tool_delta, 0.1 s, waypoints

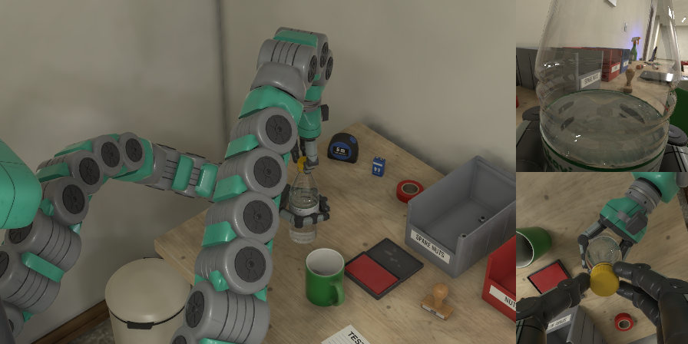R 75 1144 1352, 0 100 0, -27 0 96, 21, tips 0 -19 144, 12 19 146, -12 21 146. L 118 1278 1337, 92 1 -40, -40 0 -92, 0, tips 0 8 142, 12 -6 142, -12 -6 143. Camera 1362, -1 65 76, 100 2 0

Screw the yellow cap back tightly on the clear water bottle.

R499499499500500451485t500515494i500490497m500486495 L497500500500500499500t500482491i500507498m500507498
